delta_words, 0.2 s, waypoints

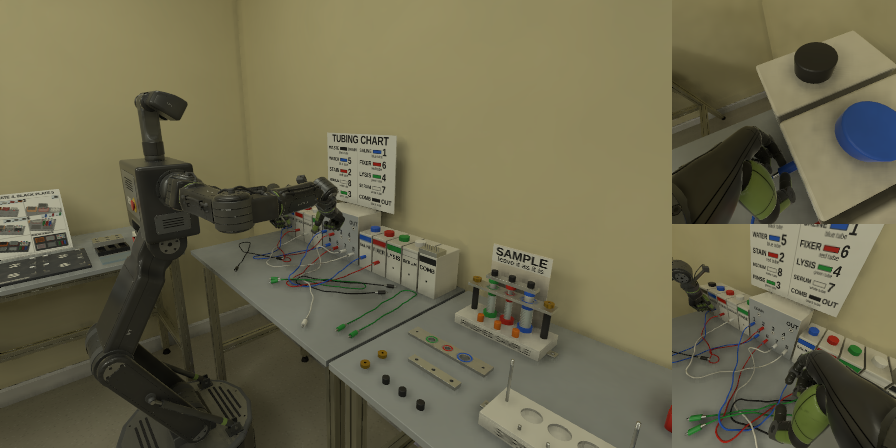R -56 377 1187, -35 90 27, 59 0 81, 17, tips 17 24 106, 17 69 108, 6 43 74, -10 40 66, -21 39 60. L -246 548 1779, 53 84 -9, 56 -42 -72, 2, tips 17 -34 107, 18 -57 109, 6 -45 63, -10 -43 56, -22 -41 51. Base. Camera 1445, 0 28 96, 100 1 0

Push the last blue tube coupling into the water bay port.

R away 1 tipaway 0 open 1t500499500i500500500m500500499r500500500l500500500 L right 1 up 1 tipaway 0 open 5t500505501i499497500m500500500r500500500l500500500 B500500500
